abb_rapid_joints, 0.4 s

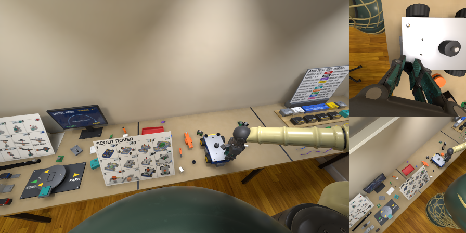R joints 87 80 56 126 65 61 161, 466 -420 868, 1 -1 -100, 95 -31 1, 21. Torso joints 825. Base. Camera 128 -15 1672, 66 -12 -74, -18 -98 0
MoveAbsJ [86.7,79.9,55.8,126.3,64.5,61.2,161.5], vmax, fine, tool0;
g_MoveTo 20.7;
Set_torso [825.0];
Set_base [0.0,0.0,0.0];

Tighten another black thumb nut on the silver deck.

MoveAbsJ [87.4,79.6,55.1,126.3,64.2,61.1,153.6], vmax, fine, tool0;
g_MoveTo 34.9;
